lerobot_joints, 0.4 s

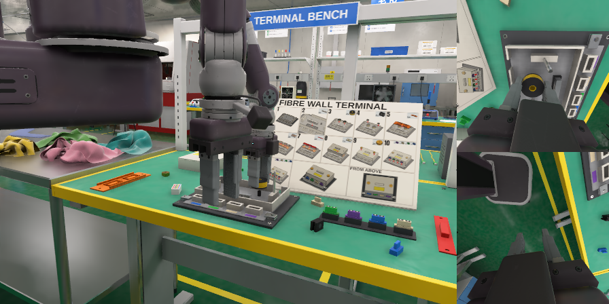R joints -17 -5 75 110 -45 0 -43, 240 -135 134, 0 0 -100, 97 26 0, 38. L joints -12 62 19 74 0 25 -58, 497 95 55, -1 0 -100, -94 -34 1, 43. Torso joints 805. Base. Camera -15 -557 308, 52 83 -21, 85 -53 2
{"right_j1.pos": -17.0, "right_j2.pos": -4.8, "right_j3.pos": 74.6, "right_j4.pos": 109.7, "right_j5.pos": -44.8, "right_j6.pos": 0.0, "right_j7.pos": -43.1, "right_grip.pos": 40, "left_j1.pos": -12.0, "left_j2.pos": 62.2, "left_j3.pos": 19.4, "left_j4.pos": 73.6, "left_j5.pos": 0.4, "left_j6.pos": 25.4, "left_j7.pos": -58.5, "left_grip.pos": 46, "t1.pos": 805.2, "forward.pos": 0.0, "left.pos": 0.0, "turn_left.pos": 0.0}

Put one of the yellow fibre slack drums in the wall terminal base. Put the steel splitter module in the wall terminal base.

{"right_j1.pos": -17.2, "right_j2.pos": -4.5, "right_j3.pos": 74.5, "right_j4.pos": 109.6, "right_j5.pos": -44.7, "right_j6.pos": 0.2, "right_j7.pos": -43.0, "right_grip.pos": 40, "left_j1.pos": -12.2, "left_j2.pos": 63.9, "left_j3.pos": 19.2, "left_j4.pos": 72.1, "left_j5.pos": 0.7, "left_j6.pos": 24.9, "left_j7.pos": -58.6, "left_grip.pos": 35, "t1.pos": 805.2, "forward.pos": 0.0, "left.pos": 0.0, "turn_left.pos": 0.0}
